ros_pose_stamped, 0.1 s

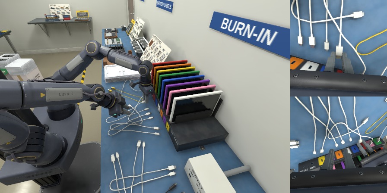R 469 -102 117, 58 22 -79, 1 96 28, 22. L 599 32 44, 1 -6 -100, -20 98 -6, 15. Base. Camera 432 -585 607, 20 74 -64, 97 -24 1
right_pose: {position: {x: 0.4689, y: -0.1020, z: 0.1166}, orientation: {x: 0.045, y: 0.944, z: 0.133, w: 0.299}}
right_gripper: {position: 0.0220}
left_pose: {position: {x: 0.5995, y: 0.0324, z: 0.0441}, orientation: {x: -0.101, y: 0.994, z: -0.030, w: 0.004}}
left_gripper: {position: 0.0155}
base: {forward: 0.0000, left: 0.0000, turn_left: 0.000}

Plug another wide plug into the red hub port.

right_pose: {position: {x: 0.4766, y: -0.0879, z: 0.1138}, orientation: {x: 0.049, y: 0.942, z: 0.145, w: 0.298}}
left_pose: {position: {x: 0.5975, y: 0.0347, z: 0.0502}, orientation: {x: -0.088, y: 0.993, z: -0.077, w: 0.006}}
left_gripper: {position: 0.0130}
